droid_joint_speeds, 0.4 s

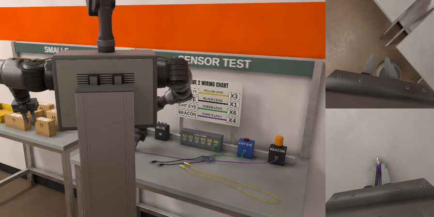R joints 65 18 -104 68 -41 -7 69, 571 -97 15, 14 33 -93, 92 -39 0, 10. L joints 106 75 -116 131 -64 -17 -39, 426 419 261, 34 -6 -94, -1 -100 6, 28. Torso joints 919. Base. Camera -1068 -71 760, 95 -12 -29, -12 -99 1

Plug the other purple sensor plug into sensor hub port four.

[0.14, 0.09, 0.01, 0.27, -0.11, -0.07, 0.18, 1.00, 0.00, 0.00, 0.00, 0.01, 0.00, 0.00, 0.00, 0.75, 0.001, 0.000, 0.000, 0.000]
